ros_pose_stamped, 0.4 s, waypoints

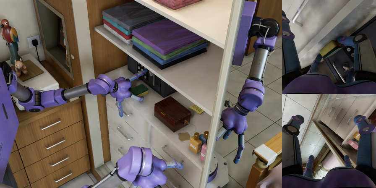R 678 -155 116, 28 35 -89, 88 27 38, 195, tips 0 -110 179, 109 0 179, 0 109 179, -109 0 179. L 645 520 18, 62 46 -63, -59 81 0, 83, tips 0 52 179, 145 0 159, 0 -51 179, -144 0 160. Camera 550 -926 1166, 7 78 -62, 100 -9 0
right_pose: {position: {x: 0.6783, y: -0.1550, z: 0.1164}, orientation: {x: 0.557, y: 0.798, z: 0.231, w: 0.014}}
right_gripper: {position: 0.1954}
right_thumb: {thumb_x: 0.0000, thumb_y: -0.1096, thumb_z: 0.1789}
right_index: {index_x: 0.1094, index_y: -0.0001, index_z: 0.1790}
right_middle: {middle_x: 0.0000, middle_y: 0.1094, middle_z: 0.1790}
right_ring: {ring_x: -0.1094, ring_y: -0.0001, ring_z: 0.1790}
left_pose: {position: {x: 0.6449, y: 0.5197, z: 0.0175}, orientation: {x: -0.280, y: 0.858, z: 0.135, w: 0.408}}
left_gripper: {position: 0.0834}
left_thumb: {thumb_x: 0.0000, thumb_y: 0.0516, thumb_z: 0.1787}
left_index: {index_x: 0.1445, index_y: 0.0000, index_z: 0.1590}
left_middle: {middle_x: 0.0000, middle_y: -0.0514, middle_z: 0.1786}
left_ring: {ring_x: -0.1439, ring_y: 0.0000, ring_z: 0.1595}

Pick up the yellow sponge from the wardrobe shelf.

right_pose: {position: {x: 0.6782, y: -0.1550, z: 0.1165}, orientation: {x: 0.557, y: 0.798, z: 0.231, w: 0.014}}
left_pose: {position: {x: 0.6445, y: 0.5197, z: 0.0179}, orientation: {x: -0.280, y: 0.858, z: 0.135, w: 0.409}}
left_gripper: {position: 0.0594}
left_thumb: {thumb_x: 0.0000, thumb_y: 0.0386, thumb_z: 0.1788}
left_index: {index_x: 0.1460, index_y: 0.0000, index_z: 0.1580}
left_middle: {middle_x: 0.0000, middle_y: -0.0389, middle_z: 0.1786}
left_ring: {ring_x: -0.1465, ring_y: 0.0000, ring_z: 0.1570}
